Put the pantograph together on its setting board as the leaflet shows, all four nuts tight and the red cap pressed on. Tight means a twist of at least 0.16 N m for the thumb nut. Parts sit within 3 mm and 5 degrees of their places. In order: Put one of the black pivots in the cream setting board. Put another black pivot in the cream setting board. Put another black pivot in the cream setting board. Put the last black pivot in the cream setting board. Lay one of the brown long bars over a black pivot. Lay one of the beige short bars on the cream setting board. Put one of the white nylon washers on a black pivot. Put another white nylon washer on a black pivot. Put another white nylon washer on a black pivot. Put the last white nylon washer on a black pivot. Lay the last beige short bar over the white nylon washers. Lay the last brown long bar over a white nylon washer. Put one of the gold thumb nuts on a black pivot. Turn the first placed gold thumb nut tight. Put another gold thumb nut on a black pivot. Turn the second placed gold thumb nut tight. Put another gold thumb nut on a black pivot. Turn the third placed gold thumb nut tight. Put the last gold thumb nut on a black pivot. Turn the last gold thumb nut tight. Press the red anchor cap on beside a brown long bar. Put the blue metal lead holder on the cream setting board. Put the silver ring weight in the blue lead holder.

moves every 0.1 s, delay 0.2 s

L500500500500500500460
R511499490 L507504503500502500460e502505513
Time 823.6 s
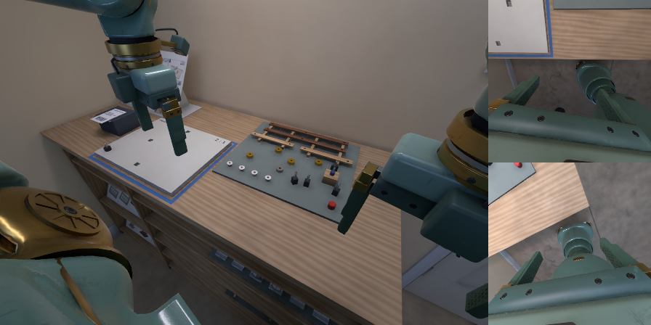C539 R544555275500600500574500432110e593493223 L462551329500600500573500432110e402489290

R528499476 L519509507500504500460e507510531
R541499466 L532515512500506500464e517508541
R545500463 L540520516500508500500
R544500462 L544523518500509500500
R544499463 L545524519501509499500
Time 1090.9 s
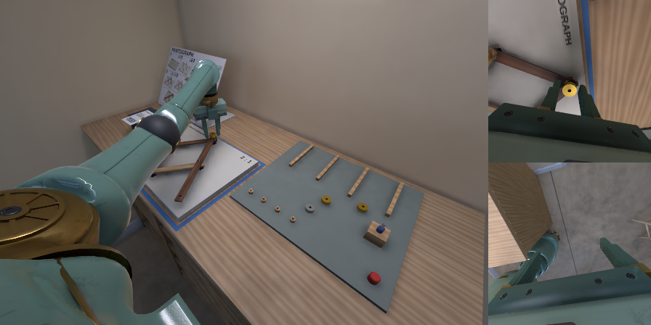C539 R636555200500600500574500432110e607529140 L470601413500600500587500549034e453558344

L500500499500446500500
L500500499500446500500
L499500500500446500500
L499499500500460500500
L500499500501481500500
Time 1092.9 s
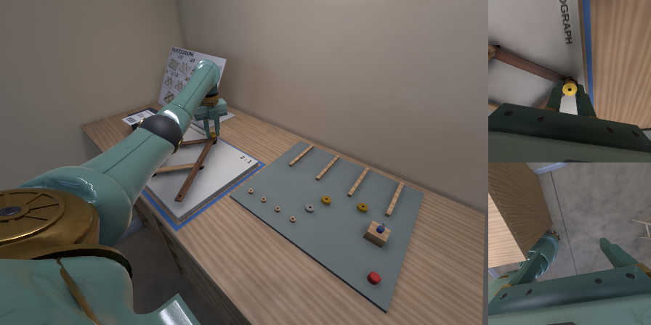C539 R636555200500600500574500432110e607529140 L470601413500600499594500533025e454558344

L499499500500554500500
L499499500501554500500
L499500500501554500500
L499500500501555501500
L499500500500555501500
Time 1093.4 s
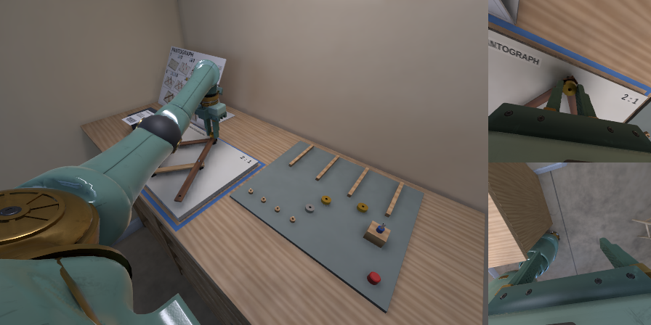C539 R636555200500600500574500432110e607529140 L470601413500600500578500438025e454558344

L499500501500554500500
L500500501501554500500
L500499501501554500500
L500499501501554500500e496498500
L500500500501555500500
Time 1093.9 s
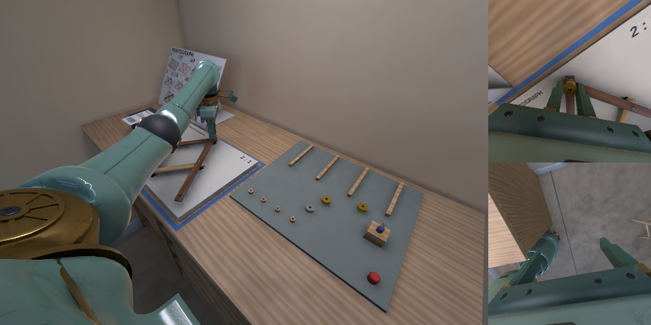C539 R636555200500600500574500432110e607529140 L470601413500600500489500401024e453558344

L500500500501555500500
L500500500500554500500
L500499500500554500500
L500500500500555500500
L499500500500555500500
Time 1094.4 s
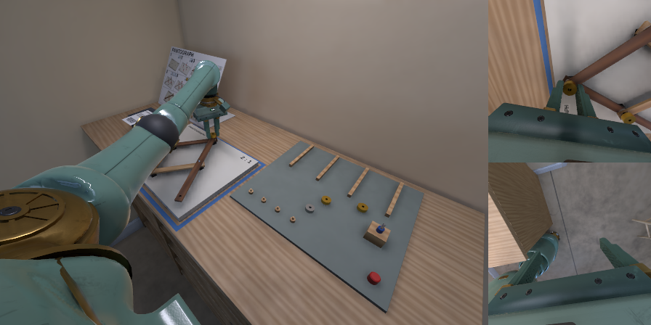C539 R636555200500600500574500432110e607529140 L470602413500600500410500456024e452558344

L500499500500495500500
hold
hold
L500499499
hold
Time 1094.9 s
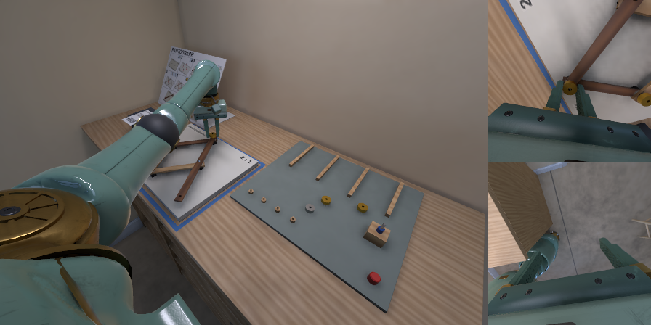C539 R636555200500600500574500432110e607529140 L470602413500600500402500481025e453558344

L500499499500500500514
L500499499500500500511
hold
hold
L499500500
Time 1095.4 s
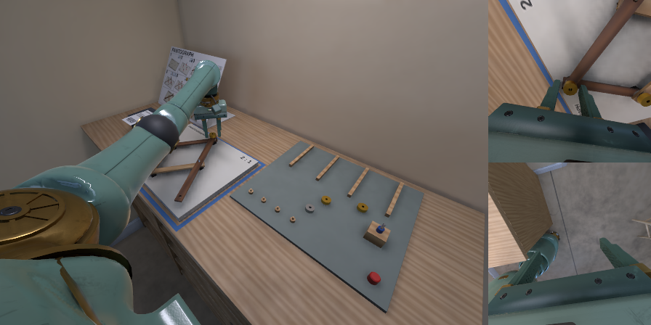C539 R636555200500600500574500432110e607529140 L470602413500600500402500481036e452558344

hold
hold
L500484499
L502471498500499500500
L510474491500493500500
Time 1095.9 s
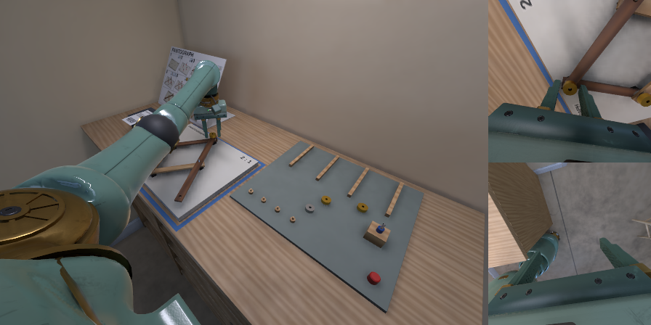C539 R636555200500600500574500432110e607529140 L470601413500600500402500481036e452558344

L520486483500487500506
L526495479500483500500e493513497
L527499478499481500500e491507497
L528500476499480499500e490502499
L529500475499480499500e490498500
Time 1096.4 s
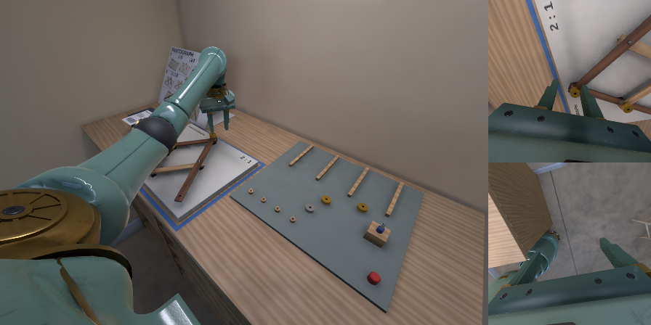C539 R636555200500600500574500432110e607529140 L479592406499600501407500462042e451559343

L528501475499480500500e494497500
L528501476499480500500
L528500476499480499500
L528500476499480499500
L528500476499480499500
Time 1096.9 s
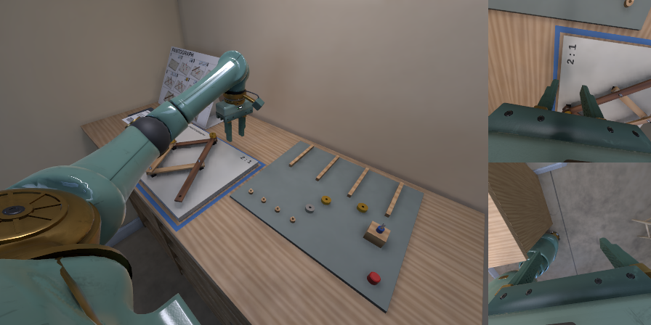C539 R636555200500600500574500432110e607529140 L494592394499600501427500431042e447559343

L529501476499480499500
L529500476499480500500
L528500476499480500500
L528500476500481500500
L528500476500481499500
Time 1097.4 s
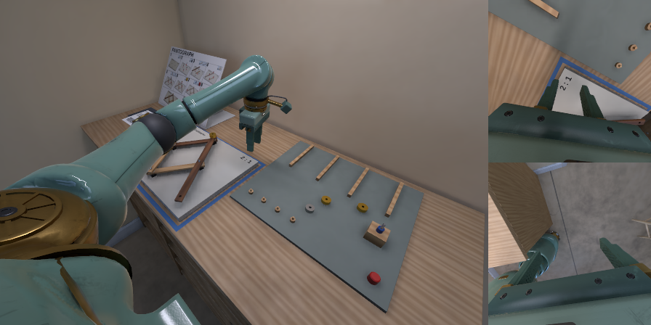C539 R636555200500600500574500432110e607529140 L509592382499600500458500409042e451558344

L528499477500480499500
L528499477499480500500
L528499477499481500500
L528499476500481500500e520498499
L528500476500480500500
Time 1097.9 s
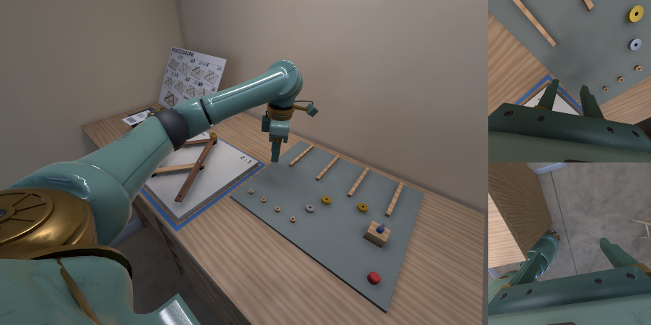C539 R636555200500600500574500432110e607529140 L525592369499600500493500400042e458555344

L528500476500480499500
L527499477500480499500
L527499477500481500500
L527499478500481500500
L528500478500480499500
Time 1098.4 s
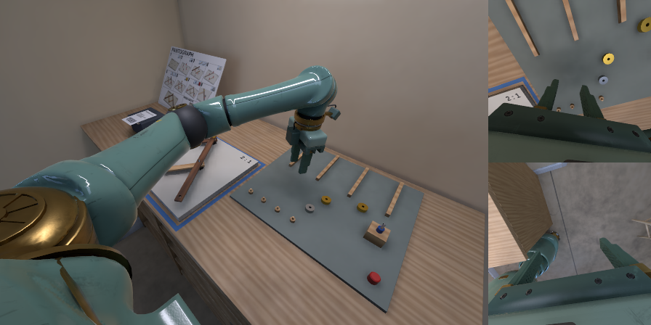C539 R636555200500600500574500432110e607529140 L540592357499600500529500404042e469552343

L527500477500480499500
L527501477500481500500
L523507481500482500500
L518512485500484499500
L510509491500490499500
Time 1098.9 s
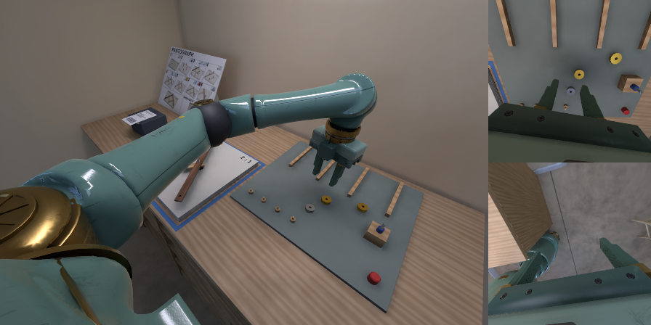C539 R636555200500600500574500432110e607529140 L555593345499600500561501421042e482549340

hold
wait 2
L499500500
hold
L499500500
L499500501
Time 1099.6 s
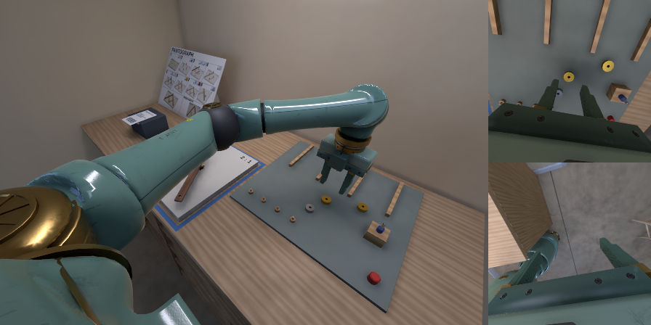C539 R636555200500600500574500432110e607529140 L558596342500600500570500429042e487550339

Le500504499
hold
hold
hold
L499511499500502500500
L499523499500503500500
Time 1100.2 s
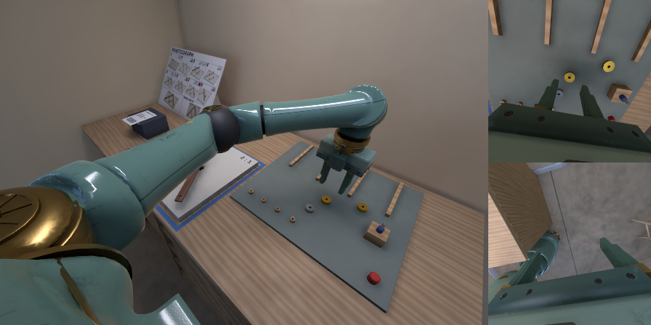C539 R636555200500600500574500432110e607529140 L558596343500600500570500429042e487551338

L499529500500503500500
L499527500500503500500
L499521500
L500514499
L500507499
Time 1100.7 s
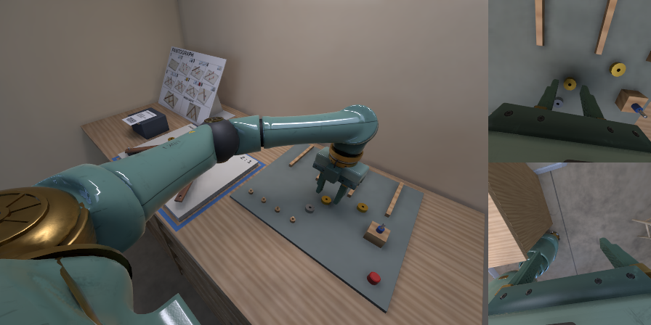C539 R636555200500600500574500432110e607529140 L558607343499600500567500426042e486558337

hold
hold
L499499500500500500460
L499499500500500500460
L500499500500500500463
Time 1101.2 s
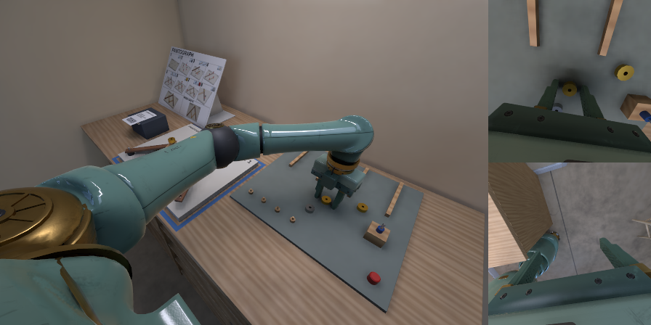C539 R636555200500600500574500432110e607529140 L558612343499600500567500426042e486560337

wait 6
L500499499
hold
hold
hold
L499484500
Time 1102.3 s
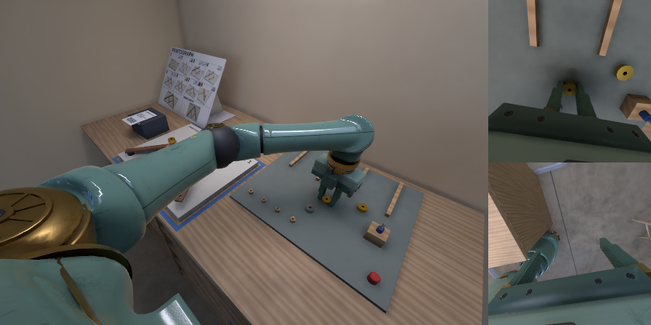C539 R636555200500600500574500432110e607529140 L558611342499600500567500426024e486560337

L497467500
L490456501
L480455503500499500500
L465466507499498500500
L452482509499498500500
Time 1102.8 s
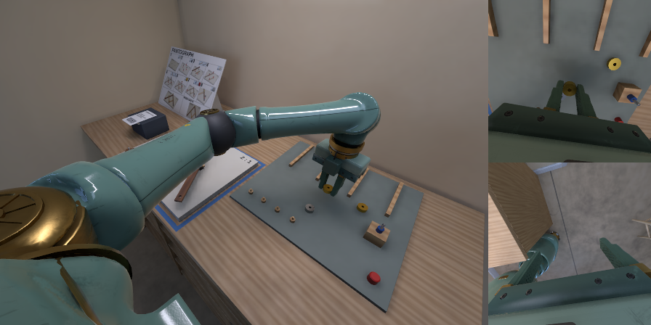C539 R636555200500600500574500432110e607529140 L555597343500600501567500426024e484553339

L445494511499498501500e448499512
L443499512499498501500
L443501512499497501500
L443500512500497501500
L443500511500498501500
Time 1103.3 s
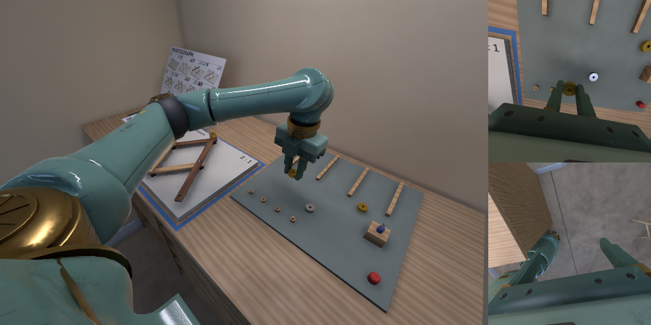C539 R636555200500600500574500432110e607529140 L529590348501600500569500428024e461548345

L443500511499498501500
L444500512499498501500
L444500512500498501500
L443501511500497501500
L443501511
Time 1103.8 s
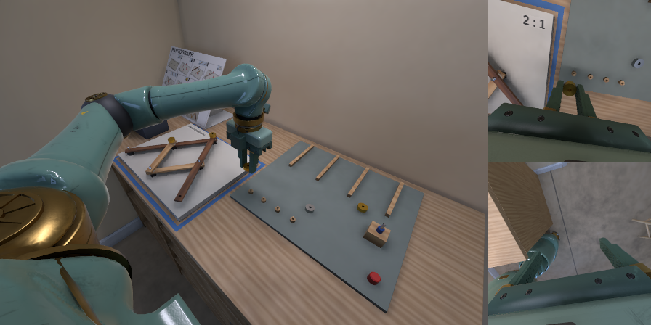C539 R636555200500600500574500432110e607529140 L500590354500600500572500431024e432546342

L443500511500498500500
L443500511500498500500
L444499512500497500500
L445499513
L444499513500498501500
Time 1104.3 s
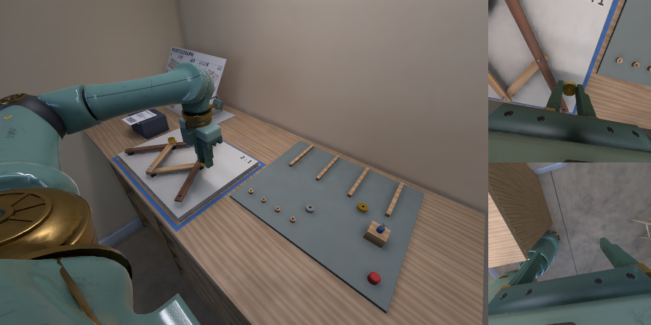C539 R636555200500600500574500432110e607529140 L470591360501600500575500434024e407542329

L444499512500498501500
L444499511500497500500
L446500510
L454502509500498501500
L466503507
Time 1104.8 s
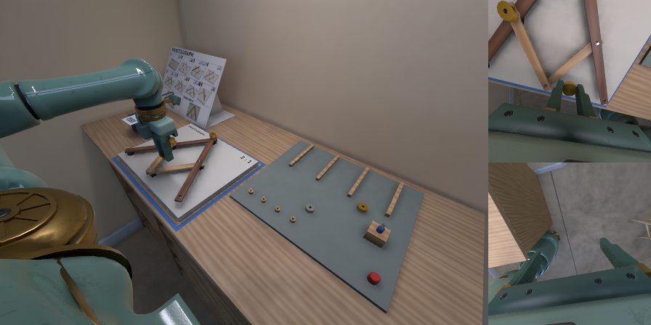C539 R636555200500600500574500432110e607529140 L440590366501600500578499437024e392536314

L482503504
L494501501
hold
hold
hold
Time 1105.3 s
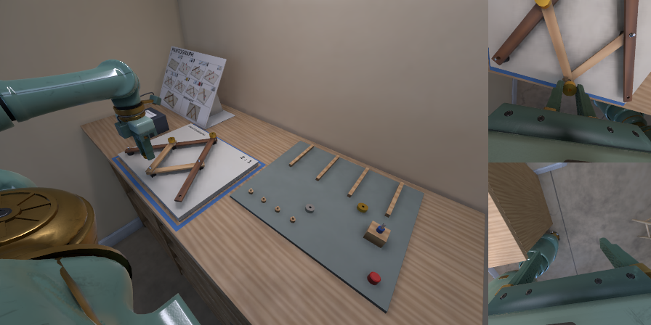C539 R636555200500600500574500432110e607529140 L428592368500600500579500438024e389534308

hold
hold
L501500500
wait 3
L497507497
L495515494e496503494
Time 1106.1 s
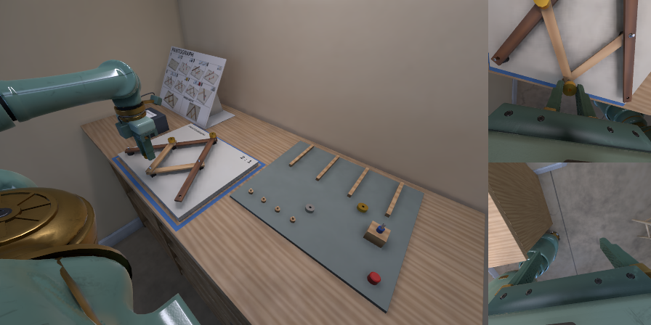C539 R636555200500600500574500432110e607529140 L428592368500600500579500438024e389534308

L496516495e497504496
L499512498
L500507500
L500502500
hold
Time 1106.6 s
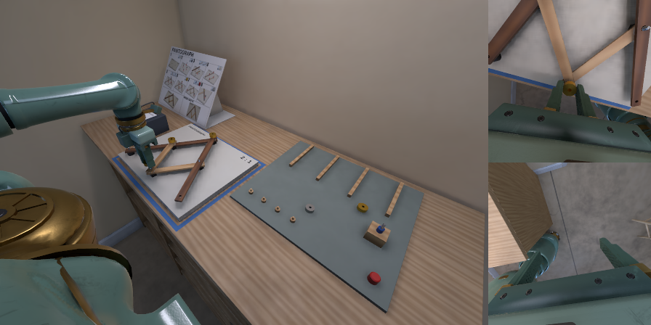C539 R636555200500600500574500432110e607529140 L427599367500600500579500438024e388535307

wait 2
L500500499
hold
L499502499
L499503500
L500504500
L500504500500499500500
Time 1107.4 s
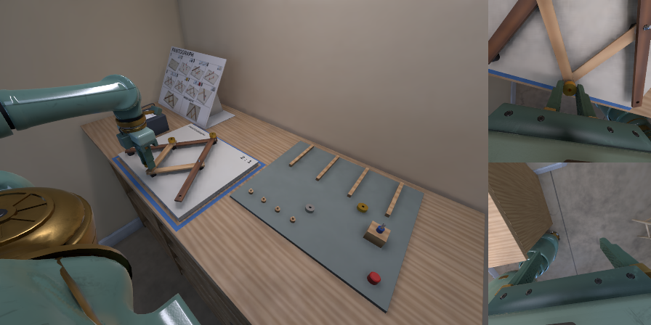C539 R636555200500600500574500432110e607529140 L427599367500600500579500438024e388535307

hold
hold
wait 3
L499501499
hold
L500499500
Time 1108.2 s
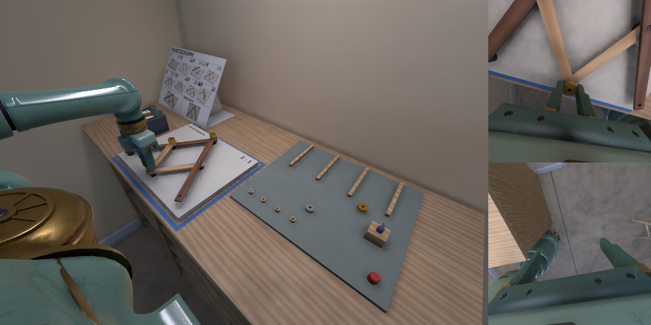C539 R636555200500600500574500432110e607529140 L427601367500600500579500439024e388535307

L499499500
hold
L499500499
hold
hold
L499500499500522500500
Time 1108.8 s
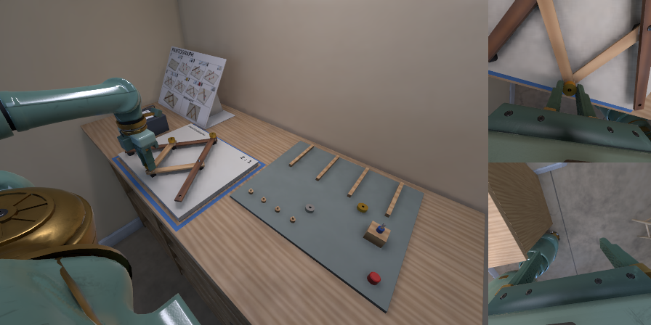C539 R636555200500600500574500432110e607529140 L427601367500600500579500439024e388535307

L499500499500543500500
L499500499500551500500
L500500499500552500500e499506499
L500500499500553500500
L500500499500553501500
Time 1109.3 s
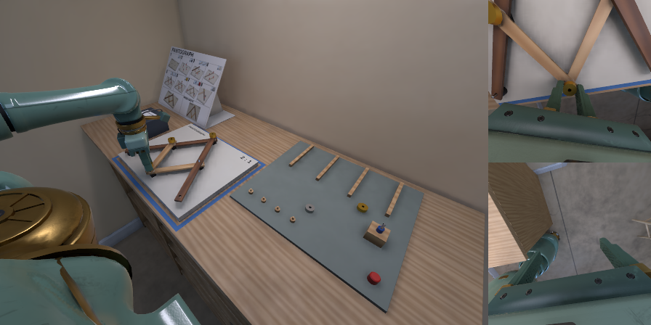C539 R636555200500600500574500432110e607529140 L427601367501600500531500405024e388535306

L500500499500552501500e500507501
L500500498499552500500
L500500498499552500500
L500500498499552500500e500506500
L499500498499553501500
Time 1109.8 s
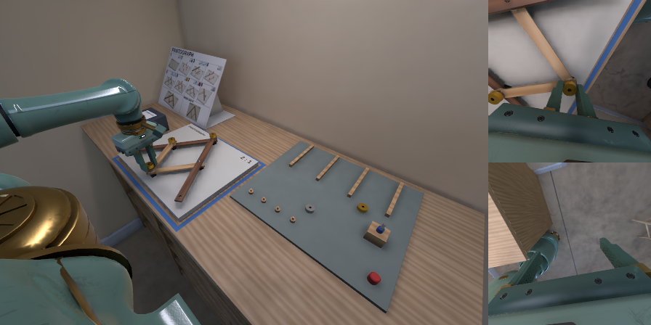C539 R636555200500600500574500432110e607529140 L427601367500600500439501421024e387539306

L499500499499553500500
L499500499500552500500
L499500499500552500500e499507499
L499500499500552501500
L499500499500552501500
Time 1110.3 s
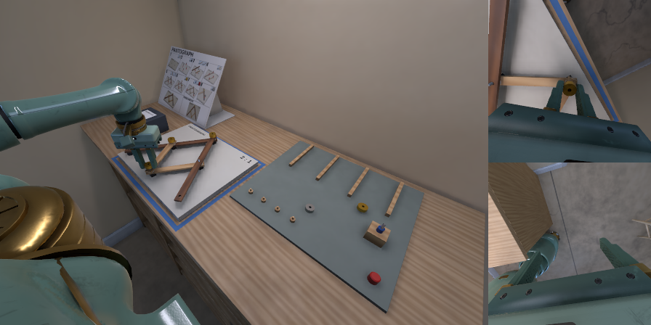C539 R636555200500600500574500432110e607529140 L427601367501600500400501506024e387541306

L499500499500552501500e500506500
L499500499499549500500
L499500500499531500500
hold
L500500499500502500500
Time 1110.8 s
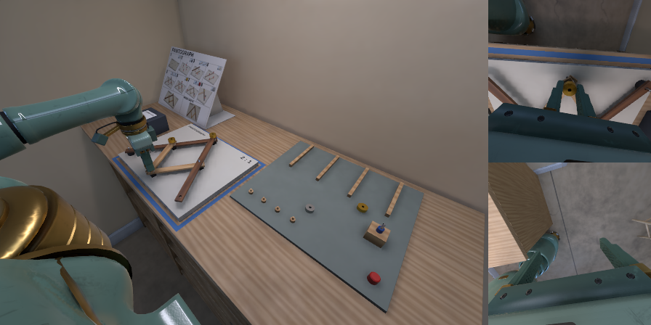C539 R636555200500600500574500432110e607529140 L427601367500600500443500582024e387544306

hold
hold
L500500500500478500515
L500500500500456500510e500497500
L500500499500447500500
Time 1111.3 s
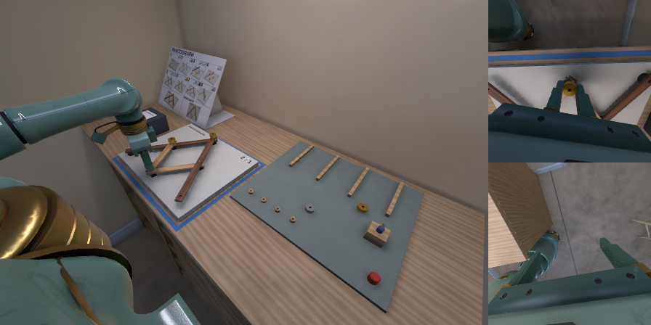C539 R636555200500600500574500432110e607529140 L427601367500600500444500583024e387544306

L500500500500447500500
L500500500500447500500e501496502
L500499500500447499500
L500499500500447499500
L500500499500447500500
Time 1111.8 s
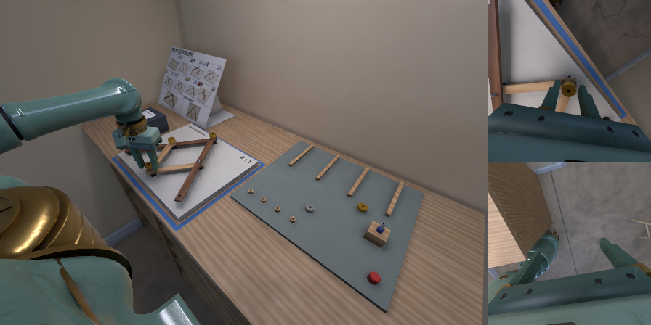C539 R636555200500600500574500432110e607529140 L427601367500600500400500501034e387542306

L500500500500447500500e500496500
L500499500500447500500
L500499500500447500500
L500500499500447500500e501496501
L500500500500447500500
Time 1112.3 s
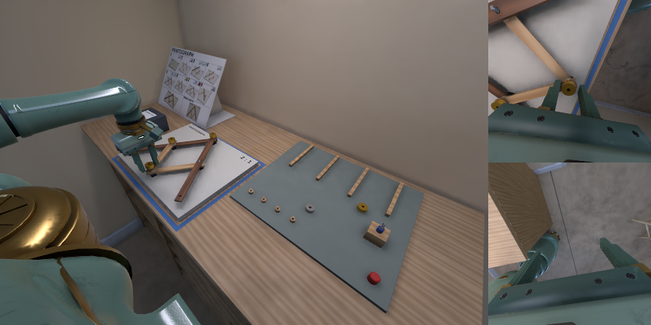C539 R636555200500600500574500432110e607529140 L427601367500600500444500417034e387539306

L500499500500448500500
L500499500500448500500e500496500
L499500500500447500500
L499500500500447500500
L500500499500447500500e501496501
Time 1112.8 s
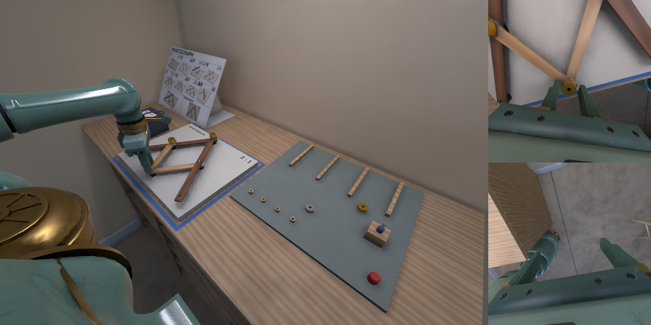C539 R636555200500600500574500432110e607529140 L427601367500600501538501407034e388536306

L500499499500447499500
L500499500500447499500
L500500500500447500500e501495501
L500500499500447500500
L500499499500447500500
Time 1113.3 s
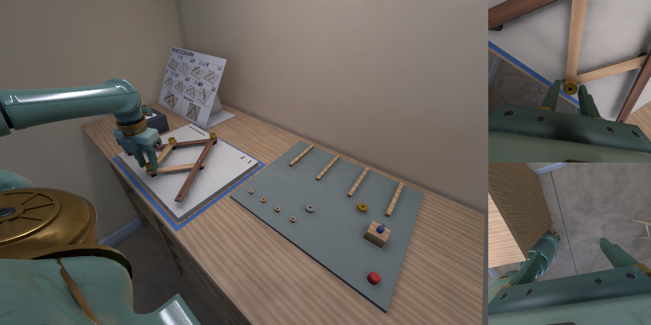C539 R636555200500600500574500432110e607529140 L427601367500600500598500480034e388533307

L499499500500447500500e500496499
L500500500500447500500
L500500500500447500500
L500500500500447500500
L500499500500447500500e501495500
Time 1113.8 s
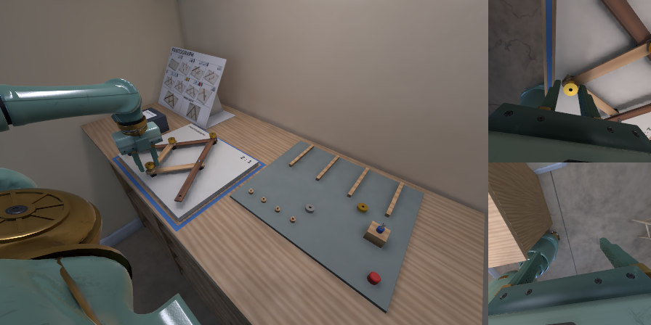C539 R636555200500600500574500432110e607529140 L427601366499600500571501571034e389531307

L499499500500447500500
L500499500501450500500
L500500499501469500500
L500500499500489500500
hold
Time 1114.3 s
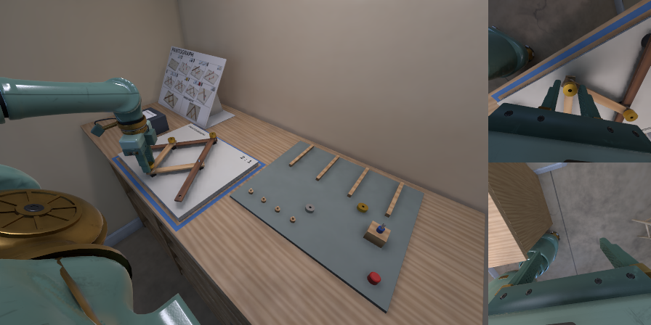C539 R636555200500600500574500432110e607529140 L427601367499600500485500599034e390527308

hold
L500499500500522499485e498506499
L500499500500544499500
L500500500501553500500
L500501500500553500500e498507499
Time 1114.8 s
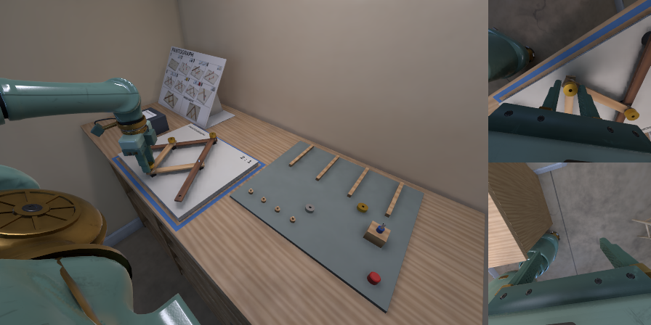C539 R636555200500600500574500432110e607529140 L427601367500600500503500600025e390527308

L500501500500553500500
L501501500500554500494
L500501500500554500500e499508500
L500501500499553500500
L500501500499553500500
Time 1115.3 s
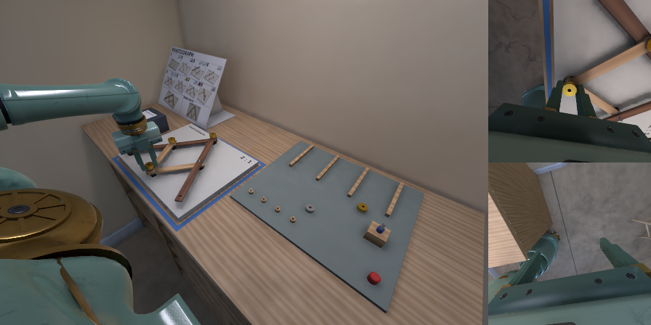C539 R636555200500600500574500432110e607529140 L427601367500600500585500552025e389530307

L500501499500553500500
L500501499500553500500e499507500
L500501499500553500500
L500501500499553500500
L500501499499553500500e500506501
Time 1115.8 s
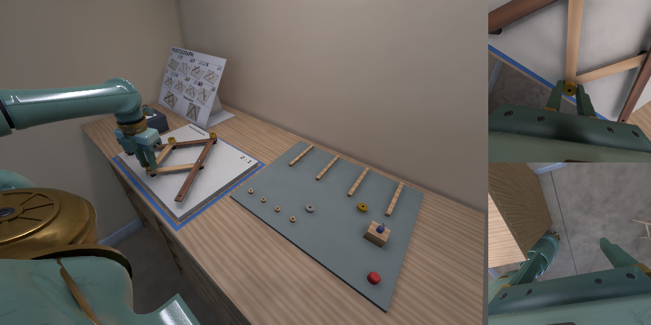C539 R636555200500600500574500432110e607529140 L427601367499600500591501458025e388534307

L500500499500553500500
L500500499500553499500
L500500499499554500500e499506499
L500501499499554500500
L500501499500553500500
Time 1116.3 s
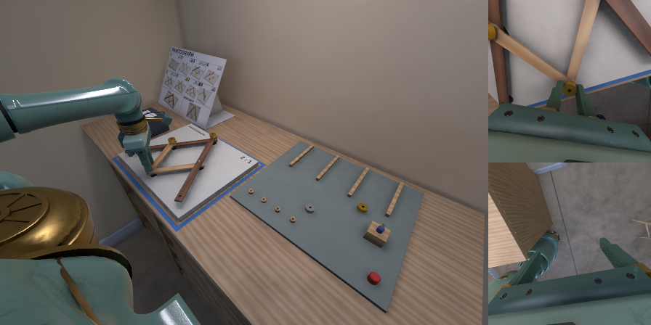C539 R636555200500600500574500432110e607529140 L427601367500600500516500401025e388536307

L499501499500553500500e499506499
L499501499500553500500
L499501500499553500500
L499501500499553500500e501506502
L499501499500553501500
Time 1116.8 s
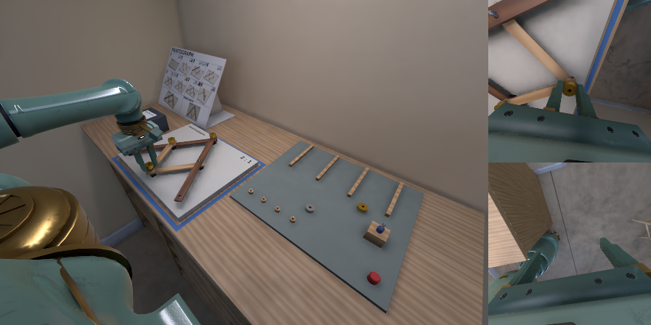C539 R636555200500600500574500432110e607529140 L427601367500600501426501433025e387539306

L499501499500553500500
L499501500500553500500e500506500
L499501500500553500500
L500501500500553500500
L500501500500553500500e500506500
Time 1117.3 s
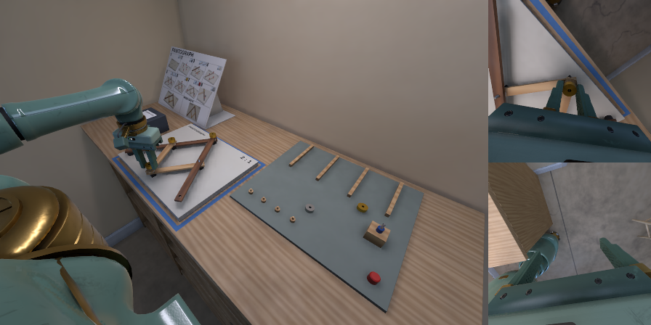C539 R636555200500600500574500432110e607529140 L427601367500600500403500524025e387542307

L500501500500550500500
L500501500500531500500
L500501500500512500500
hold
hold
